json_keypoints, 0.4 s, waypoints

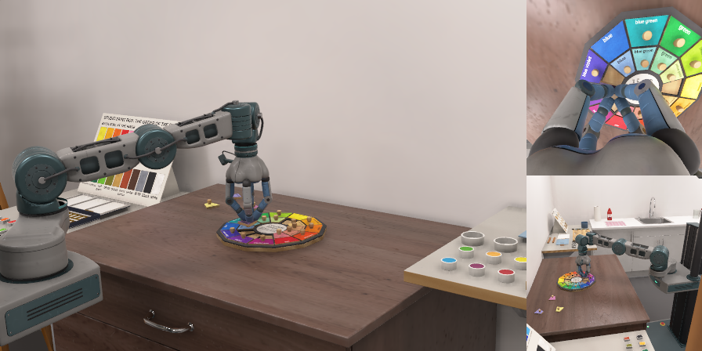R 653 -107 917, 1 0 -100, 57 -82 0, 7, tips 0 -13 156, 13 0 156, 0 13 157, -13 0 157. Base. Camera -852 -1314 1508, 77 59 -25, 60 -80 -5
{"arm": {"points": [652.4, -107.2, 1036.7, 645.3, -96.3, 916.7, 660.7, -118.6, 916.8], "thumb": [0.0, -12.6, 156.5], "index": [13.4, 0.0, 156.3], "middle": [0.0, 13.4, 156.6], "ring": [-12.8, 0.0, 156.6]}, "base": [0.0, 0.0, 0.000]}

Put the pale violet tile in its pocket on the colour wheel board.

{"arm": {"points": [647.9, -125.6, 1030.3, 641.3, -118.5, 910.3, 653.9, -134.1, 910.4], "thumb": [0.0, -4.6, 152.0], "index": [0.5, 0.0, 148.8], "middle": [0.0, -0.1, 148.9], "ring": [0.7, 0.0, 148.9]}}
